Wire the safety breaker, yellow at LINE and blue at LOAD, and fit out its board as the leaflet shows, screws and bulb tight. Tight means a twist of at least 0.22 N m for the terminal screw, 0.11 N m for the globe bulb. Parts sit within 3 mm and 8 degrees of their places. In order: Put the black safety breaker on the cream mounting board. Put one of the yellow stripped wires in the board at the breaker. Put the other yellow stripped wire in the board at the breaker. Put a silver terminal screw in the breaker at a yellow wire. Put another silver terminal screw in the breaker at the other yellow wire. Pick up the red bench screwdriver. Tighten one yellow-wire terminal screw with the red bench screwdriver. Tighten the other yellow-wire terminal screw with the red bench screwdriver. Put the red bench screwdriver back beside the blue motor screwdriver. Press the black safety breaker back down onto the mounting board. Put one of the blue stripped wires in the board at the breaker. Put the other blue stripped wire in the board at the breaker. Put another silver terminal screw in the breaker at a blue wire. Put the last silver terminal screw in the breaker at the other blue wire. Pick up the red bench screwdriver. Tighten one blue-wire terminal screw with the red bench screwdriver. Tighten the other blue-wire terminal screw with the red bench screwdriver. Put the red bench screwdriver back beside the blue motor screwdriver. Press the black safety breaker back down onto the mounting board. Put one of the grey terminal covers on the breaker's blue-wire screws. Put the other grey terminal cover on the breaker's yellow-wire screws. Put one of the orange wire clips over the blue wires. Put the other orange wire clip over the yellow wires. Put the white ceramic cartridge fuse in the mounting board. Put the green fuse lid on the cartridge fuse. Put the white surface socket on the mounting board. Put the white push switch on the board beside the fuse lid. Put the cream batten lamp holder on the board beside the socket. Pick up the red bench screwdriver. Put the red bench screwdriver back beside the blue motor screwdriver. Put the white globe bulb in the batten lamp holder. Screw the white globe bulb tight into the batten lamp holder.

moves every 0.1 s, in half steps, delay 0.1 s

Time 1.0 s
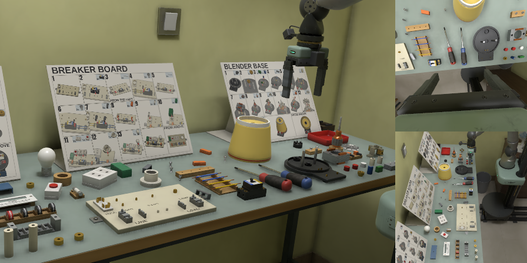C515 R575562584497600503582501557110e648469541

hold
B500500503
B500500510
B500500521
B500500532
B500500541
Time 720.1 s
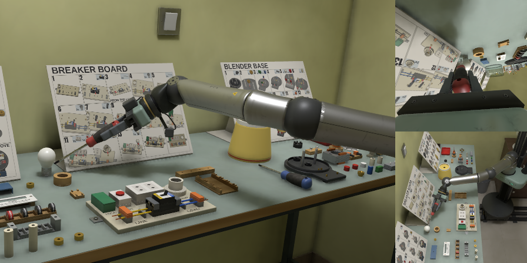C515 R447598575420559488515501401033e566564528

R492506497
R491506498
R492508501
R492506501
R491506498
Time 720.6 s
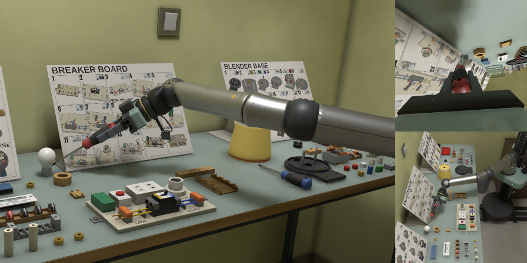C515 R445600575420559488515501401033e567566531

R491506498
R491506498
R491506498
R492506497
R494506498
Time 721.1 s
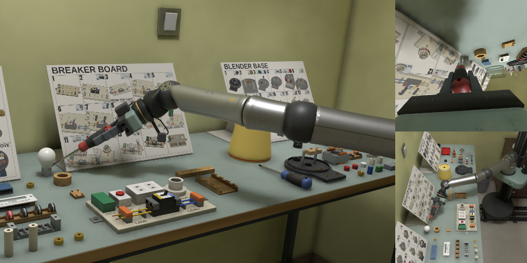C515 R442602575420559489515501401033e567568535

R496504499
R494502501
R494502501
R494504501
R496504499
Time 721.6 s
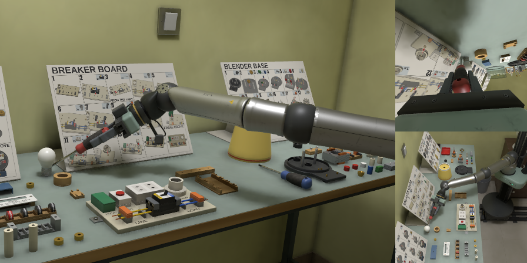C515 R440603574420559489515501401033e567570539

hold
hold
hold
hold
R500500497
R498500496
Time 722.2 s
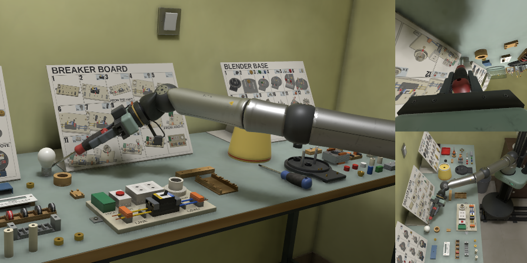C515 R440604574420559489515501401033e568571540

R498498496499502502500
R500498497
R499498494
R501500496
R501500496
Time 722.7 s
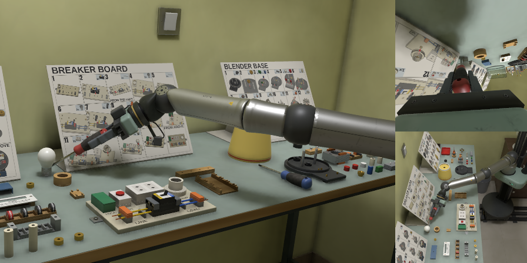C515 R440604573420559489514501401033e567570538

R499500494
R499500494
R499500494
R499500494
R501500496
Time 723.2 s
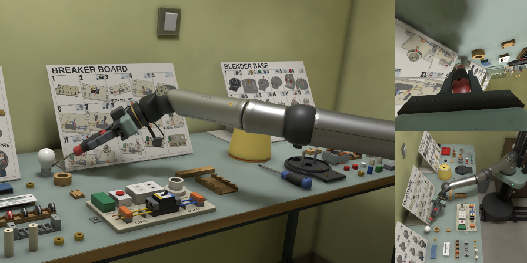C515 R439604571420559489514501401033e567570536

R500500493
R500498493
hold
R500500493
R502500494
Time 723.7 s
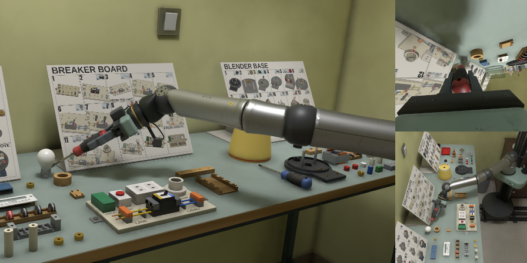C515 R440604570420559489514501401033e567570533

R502500494
R501500496
R500500493
R502500494
R502500494
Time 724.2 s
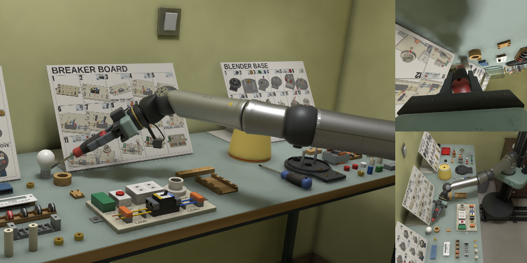C515 R440604568420559489514501401033e566569530

hold
R500498500
hold
hold
hold
R500500497500498500500
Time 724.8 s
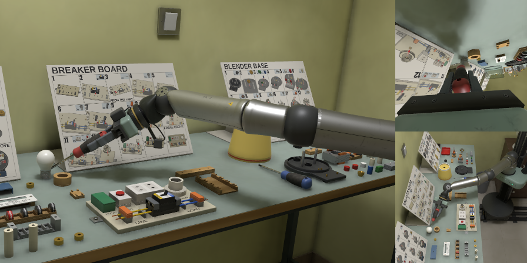C515 R440604568420559489514501401033e566569529

R500498493501498498500
R500498493500498497500
R502498491500498497500
R502500494
R500498493
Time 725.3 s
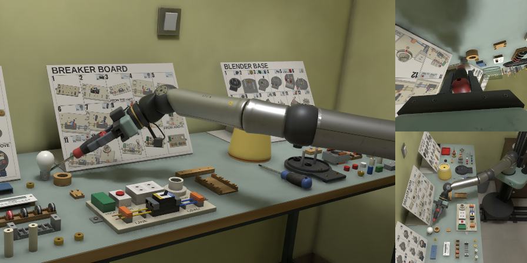C515 R440603566421560488516501401033e566569529

R500498493
R500498493
R499498492
R499498494501500498500
R499498494
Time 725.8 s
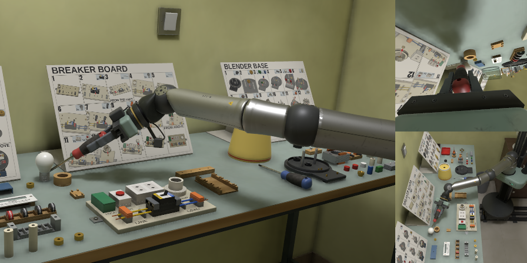C515 R440603564421560488516501401033e566568527

R499498494
R501498496
R501498496
R500500493
R500500493
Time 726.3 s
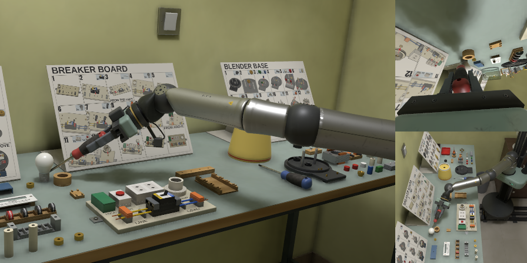C515 R440603563422561488516501401033e566568526

R500500493
R500500493
R500500490
R502498491
R500498493500494500500
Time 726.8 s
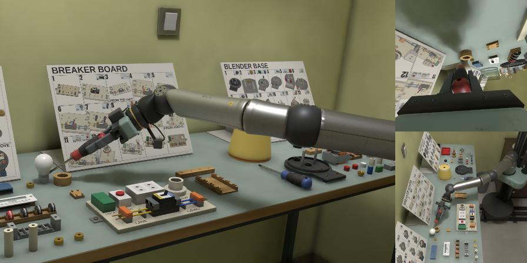C515 R441603560422561488516501401033e566567523

R502498494500490500500
R501500498498492499500
hold
hold
hold
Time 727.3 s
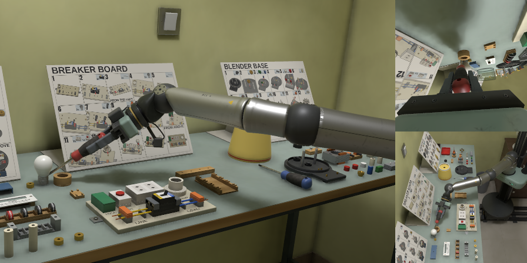C515 R441603560423561484521500402033e566567526

hold
R500500497502494501500
R500498493503488500500
R502498494500486500500
R501498496500488500500
R501502496499490502500
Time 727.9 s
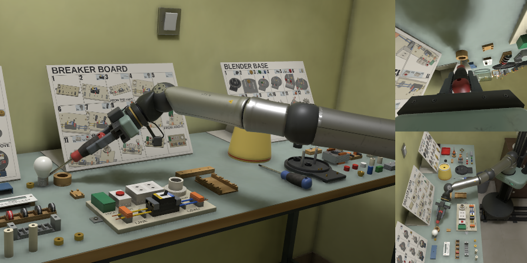C515 R441603558424562479528501404033e566568529

R501502496499492504500
R501502498499492504500
R503502500498492503500
R504504501498494503500
R504504495499494504500
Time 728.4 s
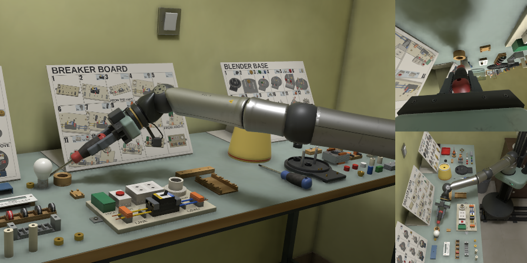C515 R441603558425560472536501407033e567569534

R502504497499494504500
R503506500498494503500
R503506500498492503500
R504506498499494504500
R504504498498494506500
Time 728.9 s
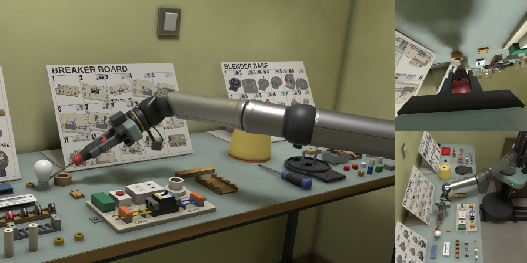C515 R442605557425557466542501409033e567570536

R504504495496494505500
R504504501498494503500
R503504500499494504500
R502504497499494504500
R502504497498496503500
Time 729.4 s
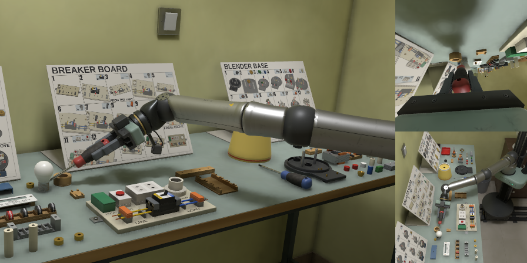C515 R443606557424553461547502412033e567571537

R501502498498498503500
hold
hold
hold
R501500498500498500500
R502502497499496502500
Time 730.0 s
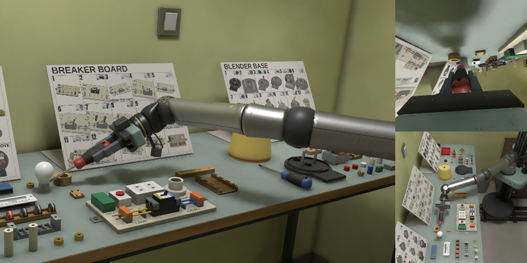C515 R443607556424551459548502412033e567572537

R502504497498496503500
R502506497496496505500
R502506497496494505500
R504504498498494503500
R504504498498496503500
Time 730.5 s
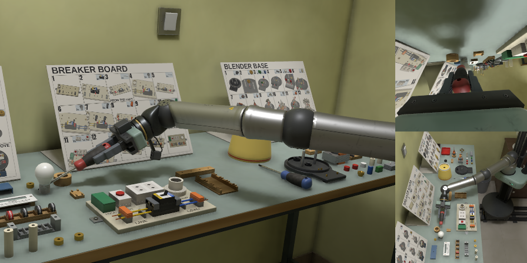C515 R444608555425548455552501415033e567574539

R502504497496496505500
R504506498496496505500
R504504498498496503500
R504504495498494503500
R504504498498494503500
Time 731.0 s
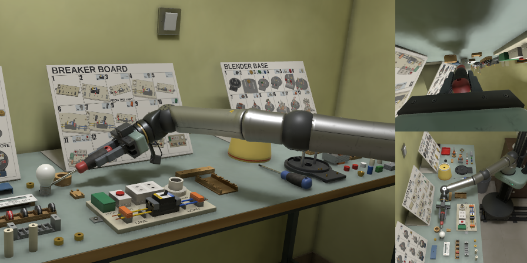C515 R445609555425544451555501417033e568575540

R506504499496496505500
R505506496496496505500
R504506495498496503500
R504506498498496503500
R505504496498496503500
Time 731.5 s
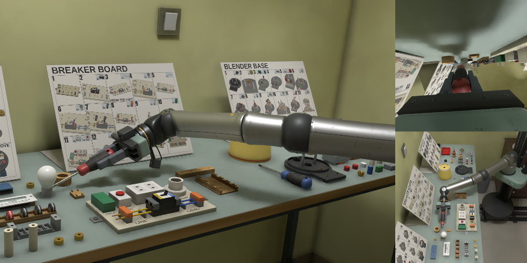C515 R446611554426540446559501419033e568577543

R506504495498496503500
R506500492499494502500
R503500492
R504500495500498500500
R503498492499498502500
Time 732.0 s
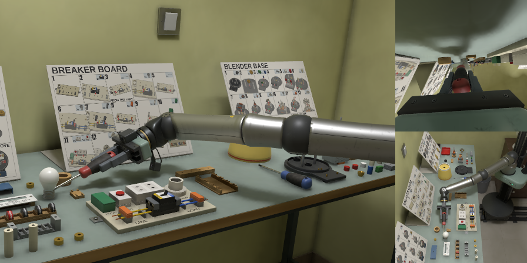C515 R447612553427538443562501422033e568578543

hold
hold
hold
hold
R500500503
R499500504
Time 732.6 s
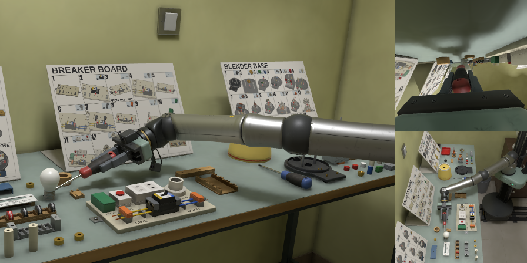C515 R448612552428538442563501422033e568578542

R501500506
R501498508
R511490516
R522484524
R525480527
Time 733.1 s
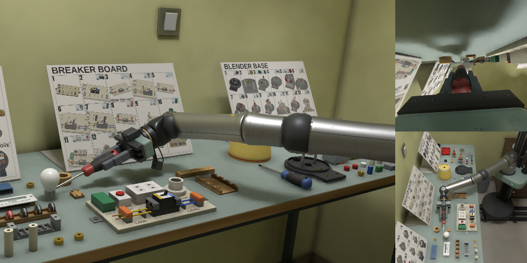C515 R449611555428537442563501422033e568577543

R524482528
R526482528
R525484524
R515490514
hold
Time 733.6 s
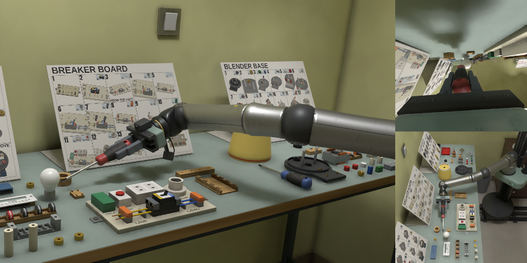C515 R456606562428537442563501422033e568571540

R500500500
hold
hold
hold
R500496500
R500486500e500492497
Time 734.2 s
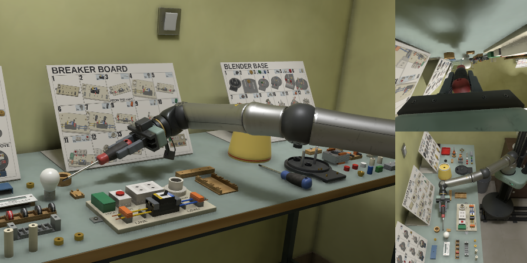C515 R456606562428538442563501422033e568571540

R500474500e500480497
R501462498e498464499
R500454500e498458499
R500452500e498458499
R500456500e500458500
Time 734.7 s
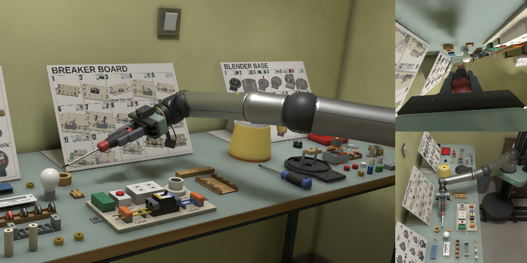C515 R456597562428537442563501422033e568564539

R500466500e500464500
R500466500e499466502
R500462500e499462502
R500460500e500462500
R500466500e500466500
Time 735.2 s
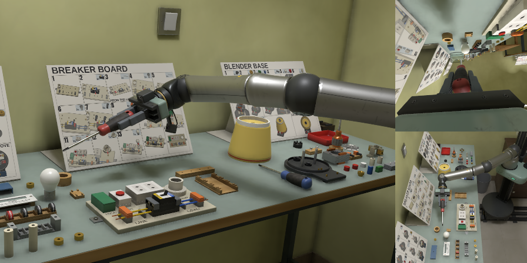C515 R456585562428537442563501422033e568553539

R500472500e499470502
R500462500e500464500
R500464500e500464500
R500468500e500468500
R500470500e499466502
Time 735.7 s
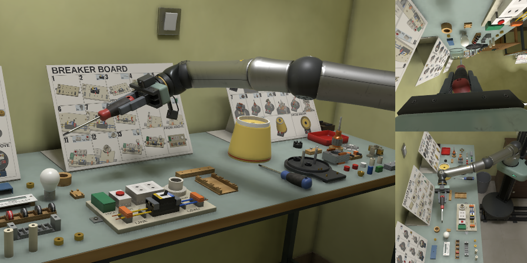C515 R456576562428538442563501422033e568543539

R500476500e500474500
hold
hold
hold
hold
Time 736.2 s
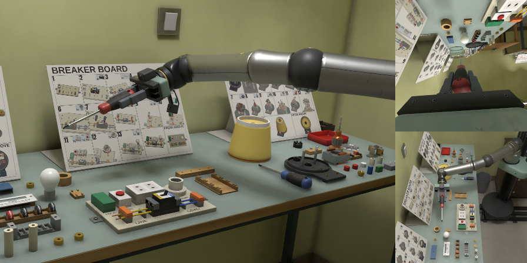C515 R456573562428538442563501422033e567539539

hold
R520496503500510503500
R541494506499520504500
R553494503499526504500
R555496510498528503500
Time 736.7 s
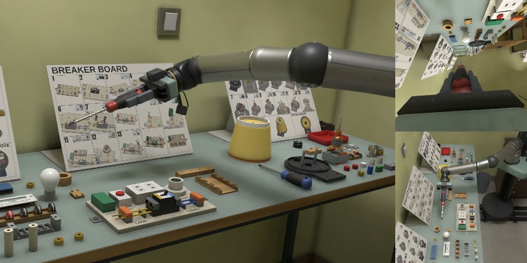C515 R460572563423536448557502418033e566534529

R560496508496528505500
R559496505498528506500
R558496507498528506500
R558496507496528505500
R558496510498528503500
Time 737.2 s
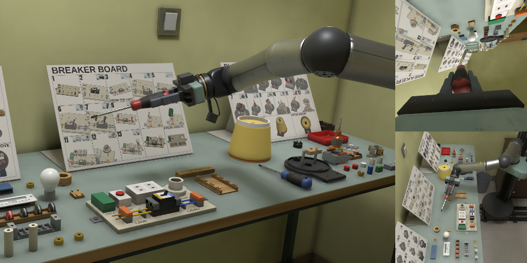C515 R478571565409530472530502405033e568525506

R558496510499528504500
R564504512500530507500
R573512511500532507500
R578516510500532507500
R580516511501532508500
